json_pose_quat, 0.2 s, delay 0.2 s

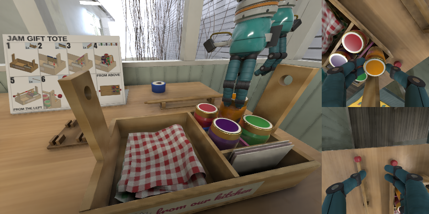R 510 -381 162, 0 0 -100, -100 0 0, 41, tips 0 -29 145, 12 28 147, -12 28 147. L 399 -235 122, -9 -8 -99, 65 -76 0, 43, tips 0 30 145, 12 -30 147, -12 -30 146. Base. Head -10 30. Camera 197 -16 229, 85 -15 -50, -17 -99 0
{"right": {"position": [0.510, -0.381, 0.162], "rotation": [0.001, -0.706, 0.708, 0.002], "gripper": 0.041, "thumb": [0.000, -0.029, 0.145], "index": [0.012, 0.028, 0.147], "middle": [-0.012, 0.028, 0.147]}, "left": {"position": [0.399, -0.235, 0.122], "rotation": [0.023, 0.936, 0.346, -0.057], "gripper": 0.043, "thumb": [0.000, 0.030, 0.145], "index": [0.012, -0.030, 0.147], "middle": [-0.012, -0.030, 0.146]}, "base": [0.000, 0.000, 0.000], "head": [-0.173, 0.522]}

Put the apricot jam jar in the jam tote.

{"right": {"rotation": [0.001, -0.707, 0.707, 0.001], "middle": [-0.012, 0.028, 0.146]}, "left": {"position": [0.400, -0.235, 0.112], "rotation": [0.024, 0.936, 0.346, -0.057], "gripper": 0.029, "thumb": [0.000, 0.009, 0.139], "index": [0.012, -0.012, 0.142], "middle": [-0.012, -0.013, 0.142]}, "head": [-0.175, 0.522]}
